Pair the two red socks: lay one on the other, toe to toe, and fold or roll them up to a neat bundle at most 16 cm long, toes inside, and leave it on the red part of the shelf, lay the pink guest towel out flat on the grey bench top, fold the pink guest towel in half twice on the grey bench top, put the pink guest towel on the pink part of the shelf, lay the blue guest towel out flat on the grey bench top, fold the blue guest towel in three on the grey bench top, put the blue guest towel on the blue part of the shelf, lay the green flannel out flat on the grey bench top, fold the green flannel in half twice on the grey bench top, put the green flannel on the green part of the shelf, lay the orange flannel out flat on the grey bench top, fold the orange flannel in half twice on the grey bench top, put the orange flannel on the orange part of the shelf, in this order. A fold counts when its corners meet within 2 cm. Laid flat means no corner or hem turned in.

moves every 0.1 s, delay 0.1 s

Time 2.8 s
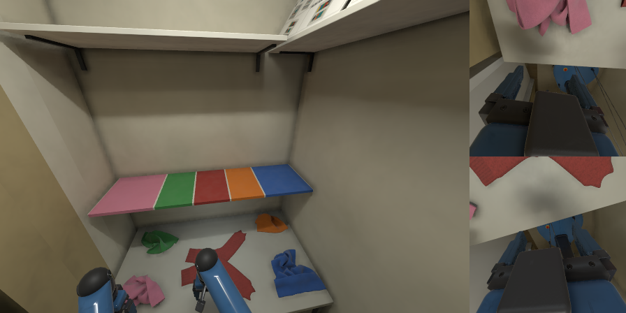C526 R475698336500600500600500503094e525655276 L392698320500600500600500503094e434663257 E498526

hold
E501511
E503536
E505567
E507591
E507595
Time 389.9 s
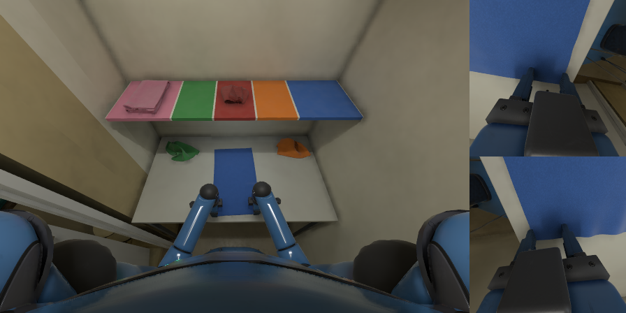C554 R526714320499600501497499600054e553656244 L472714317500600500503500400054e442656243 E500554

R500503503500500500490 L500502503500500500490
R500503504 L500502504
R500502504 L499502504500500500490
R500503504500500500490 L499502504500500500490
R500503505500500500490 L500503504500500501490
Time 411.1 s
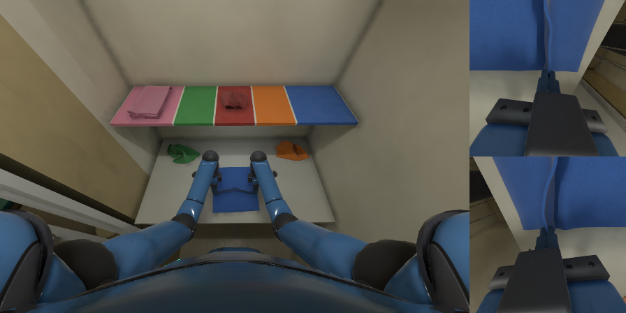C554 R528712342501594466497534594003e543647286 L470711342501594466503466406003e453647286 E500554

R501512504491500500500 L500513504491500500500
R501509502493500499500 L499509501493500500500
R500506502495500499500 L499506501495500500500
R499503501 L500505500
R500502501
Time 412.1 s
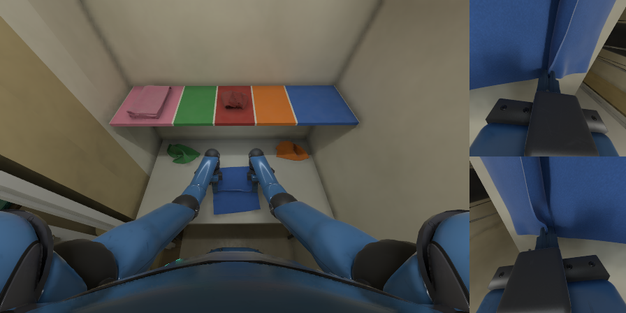C554 R528717344502588453497547588003e542640297 L470717344501588453503453412003e454641296 E500554

R500497500502499500500 L500497500502500500500
R500493501504499501500 L499493500504499500500
R500488500506499501500 L499489498506499500500
R500485499508499500500 L500485497508499500500
R500484499510499500500 L500483496510499501500
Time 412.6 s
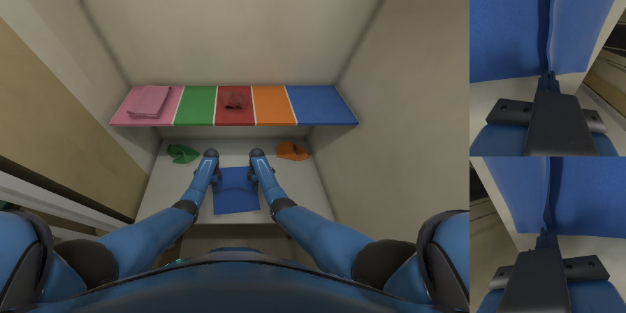C554 R528714344502592460496540592003e543645289 L470713343502592460504460408003e453646288 E500554

R500483500510499501500 L500482495510499501500
R500482500510499501500 L500482493510499500500
R501481498510499500500 L500483492510499500500
R501481493510499500500 L500483489510499501500
R501482489510500501500 L501481486509500501500
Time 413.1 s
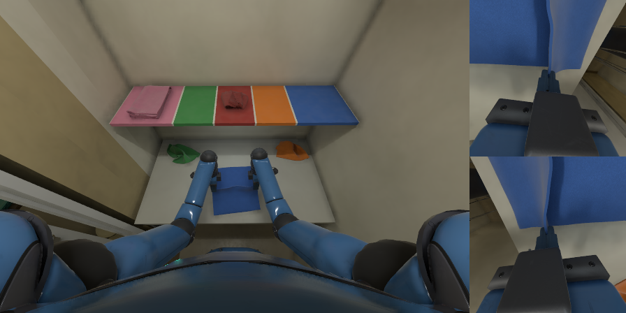C554 R528704344502598479494521597003e545651277 L470704340501598479507479402003e451652273 E500554

R501482485510500501500 L502481484509500501500
R501483483510500501500 L502482482510500501500
R501485481509500501500 L501484481510500501500
R500486481509500500500 L501486482509500500500
R501487481509500500500 L501488482508500500500
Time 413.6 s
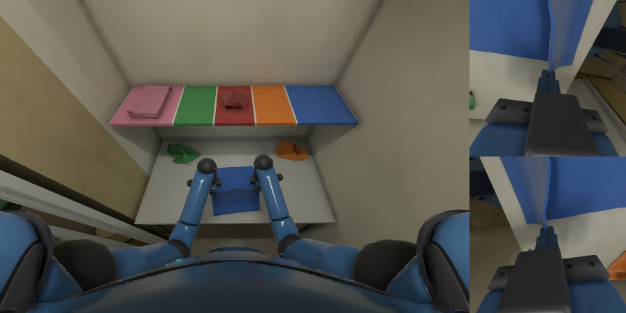C554 R528694335500600497494503600003e548655260 L471694331500600498507498400003e447656257 E500554

R501489481508500501500 L501489482508500501500
R502490481508500501500 L502490482508500501500
R502491480508500500500 L502491481508500500500
R502492480508500500500 L501492481508500500500
R502493481507500501500 L501493482507500501500
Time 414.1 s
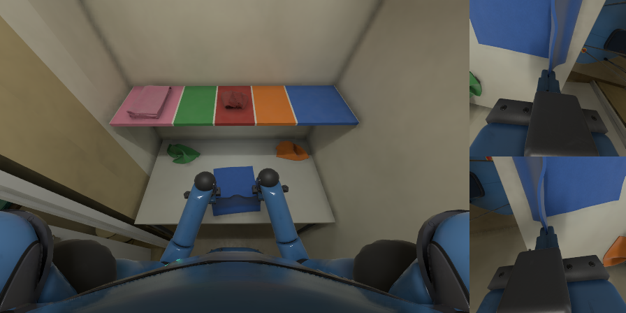C554 R529689324500599513493487599003e553656243 L471688321499599513507513401003e442656242 E500554

R501495484505500501500 L501495485505501501500
R500497489504500500500 L501497489504500500500
R500499494 L500498495
L500499499501500500500
R500500501
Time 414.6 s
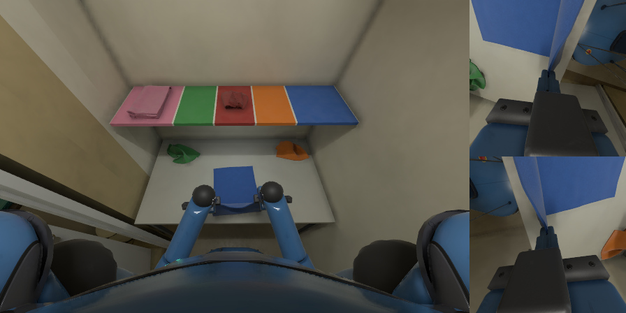C554 R530687318499598521494479598003e556655235 L472686315499598521507521402003e438655236 E500554

hold
hold
hold
hold
hold
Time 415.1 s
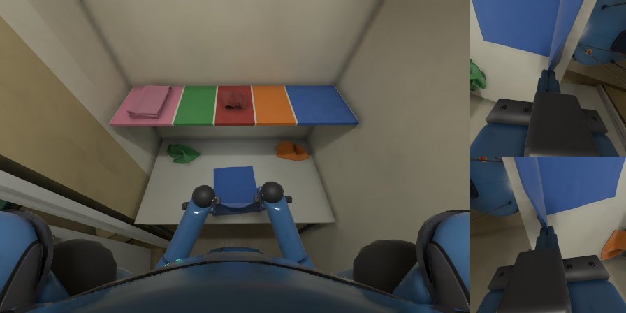C554 R530687318499598520494480598003e556655235 L472686315499598521506521402003e438655236 E500554

hold
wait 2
L500500500
hold
R500500502 L500501502499500500500
R500502507498500500500 L500502506498500500500
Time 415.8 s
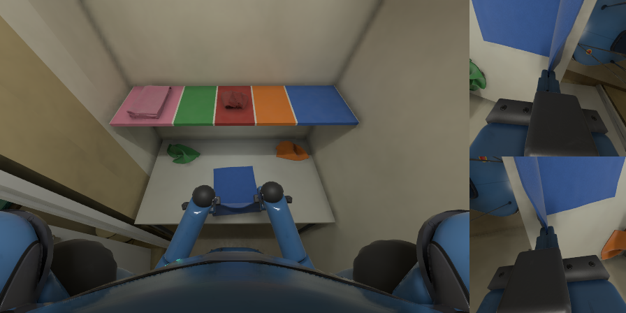C554 R530687318499598520494480598003e556655236 L472686315499598520506520402003e439655236 E500554

R500505512496500500500 L500504510497500500500
R500507516495500500500 L499507514496500500500
R500508518495499500500 L499509516494500499500
R500510519494499499500 L499510517493499499500
R500512518493500499500 L499511517493499500500
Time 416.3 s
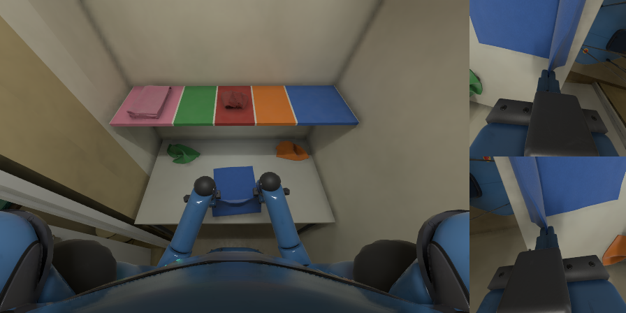C554 R530691327500599511493489599003e552656247 L471691322499599511507511401003e443656245 E500554

R500512517493500499500 L499512516493500500500
R499513517492500499500 L500513515492500499500
R499515516490500499500 L500514516490500499500
R499516516488500500500 L499515517489500499500
R499517516488500500500 L498516516489500499500
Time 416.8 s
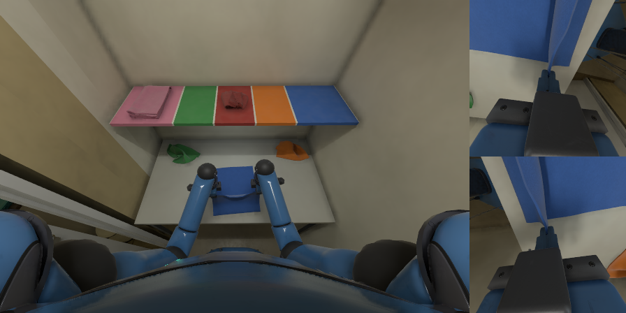C554 R529699336501600493493507599003e548655264 L471698332501600493507493400003e448655261 E500554

R499517515489500499500 L499516515489500499500
R500516513489500499500 L500516513489500499500
R500516510489500499500 L500516510489500499500
R500516509489500499500 L499517508489500499500
R500516508489500499500 L499517507489500500500
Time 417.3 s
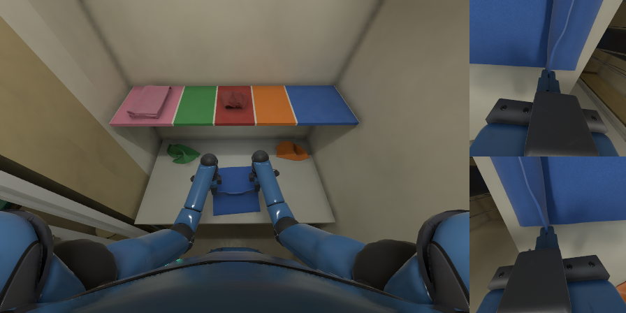C554 R529709343502596471493529595003e544649282 L471708338502596472507472404003e451651277 E500554

R499515508489500499500 L500516507489500499500
R499515506489500499500 L500515506489500499500
R499514505490500499500 L499514505490500499500
R500512504492500500500 L499512503492500499500
R500509502494500500500 L500509502494500500500
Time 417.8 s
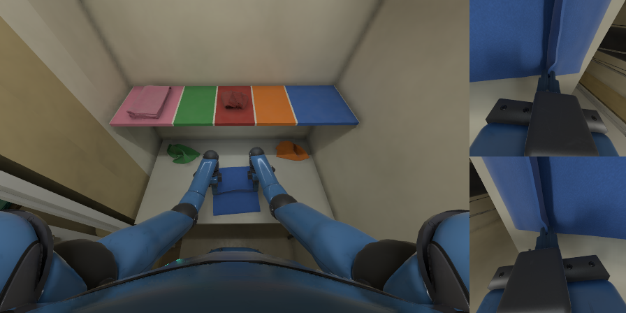C554 R529717346504588453493547588003e541638299 L471716341504588453506453412003e453644292 E500554

R500505500496500499500 L500506500496500500500
hold
R500500500500500500500
hold
R500499499 L500499499
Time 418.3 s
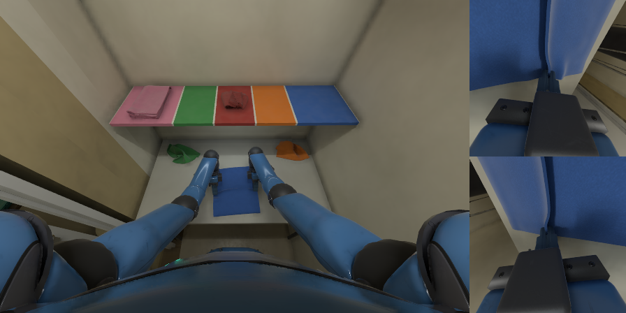C554 R529718346504587450494550586003e541635304 L471718341504587450506450414003e454642296 E500554

hold
R500500499500500500514 L500500499500500500514
R500499498500500500508 L500498498500500500508
R500497496500500500518 L500497496500500500518
R500496495501500500500 L500497496501500500500
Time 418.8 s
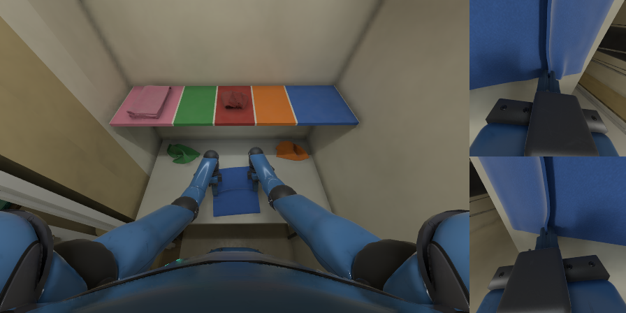C554 R529718346504587450494550587006e541637302 L470717340504587450506450413006e454643294 E500554

R500496495501500500524 L500497495501500500524
R501496495 L500497495
R501497496 L500497496
R500498498
R500499500501500500500 L500500501501500500500
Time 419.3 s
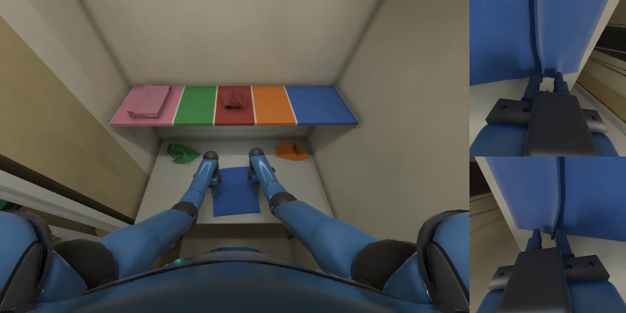C554 R529716344504587451494549587030e542640298 L470716338504587451506451413030e453645291 E500554

R499500504502500500500 L500500505502500501500
R499500509504500501505 L499499509504500501505
R498499515506500501500 L499498515507500500500
R498499518508500500500 L498499519508500500500
R498499521510500500500 L498499521509500501500
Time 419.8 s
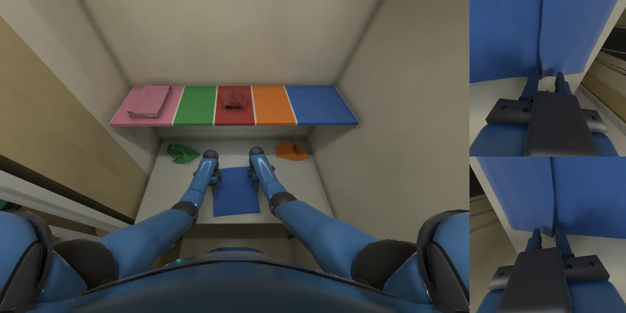C554 R528716350503591459493541591030e541640298 L470715345503591460506460409035e453644292 E500554

R498499523510501501508 L498498521510499501503
R497497522510501501500 L499497521511499501500
R496496522511501501504 L499497520511499502504
R496497522511501501500 L499497520510499502500
R496498522510501501504 L498497521510499501504
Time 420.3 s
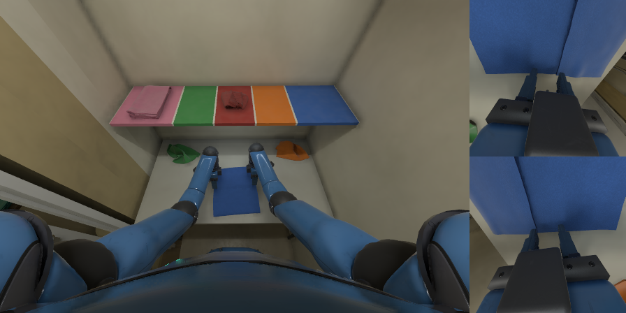C554 R527715362501598478495522597042e541639299 L469714356501598478509478403042e453644292 E500554

R496498523510501501500 L498497522510499501500
R497498523510501501503 L499498522510499501503
R499498522508500500500 L500500521508499501500
R500499521506500500503 L500501521506498500504
R499500520505500500500 L501501520506498500500
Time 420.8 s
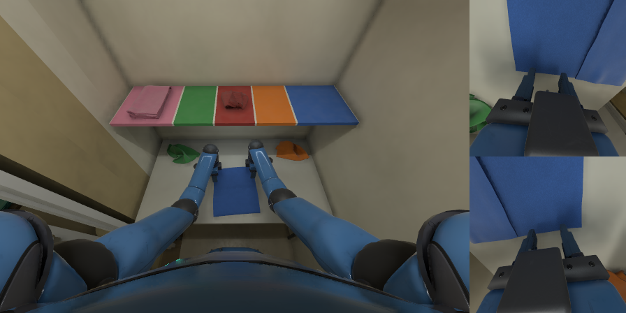C554 R526714374500600494495506600052e541637302 L469714368500600493512494401053e454643295 E500554

R498501519505500500500 L501500518505499500500
R499501515504500500500 L500500514504499500500
R500501509503500500500 L500500510503499500500
R500500504 L500500505
R500500501501500500505 L500499502501500500504
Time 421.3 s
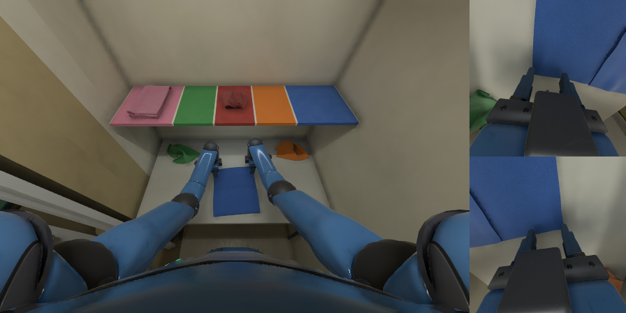C554 R525715381500600500495500600052e540633306 L469714375500600500513500401053e454640298 E500554

hold
L500500499
hold
R500500499500500500497
L500500500500500500497
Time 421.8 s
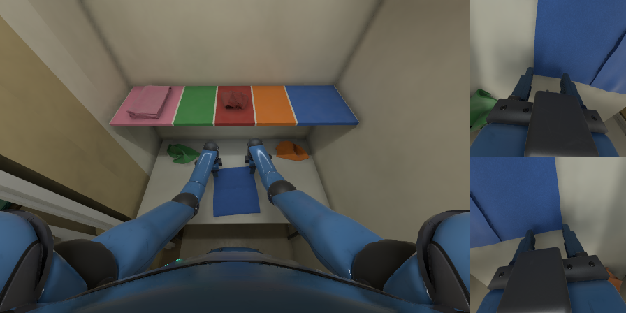C554 R525715381500600500495500600057e540633306 L469714375500600500513500401057e454640298 E500554

hold
hold
R499502500500499500500 L500502500500500500495
R498505501500498500493 L500504501500499500490
R497507501500497500500 L499506502500499500496
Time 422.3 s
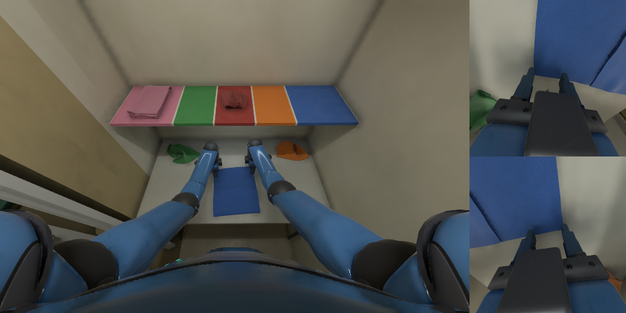C554 R525716381500600500494500600047e540633307 L469715375500600500514500401046e454640298 E500554

R497508501500497500500 L499508503500499500500
R498509501500498500500 L499510502
R499509501500498500500 L500510501
R499507500 L500508500
R499505500500500500503 L500506500
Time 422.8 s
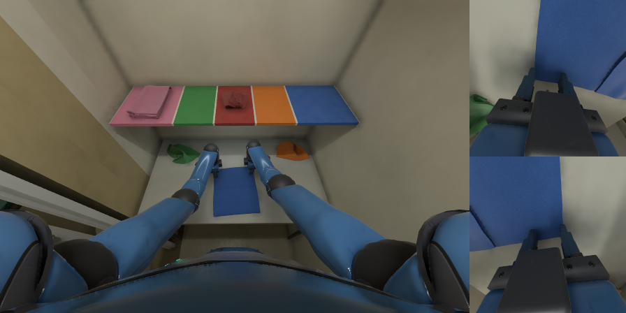C554 R524720382500600500490500599047e539629310 L469720376500600500515500401048e454638301 E500554

R500503500500500500497 L500503500500500500497
R500502499500500500493 L500501500500500500492
R500503498 L500502499
R500503497500500500490 L500502497500500500490
R501503496500500500490 L500501496
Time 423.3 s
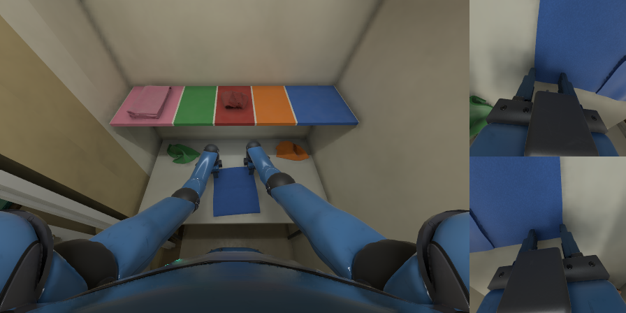C554 R524721382500600500490500599039e539629310 L469721376500600500515500401038e454638301 E500554

R501503495500500500490 L500502496500500500490
R501503495500500500490 L500502496
R501503496499500500491 L500502496500500500493
R501503495 L501502496
R501502495500500500494 L501502497499500500494
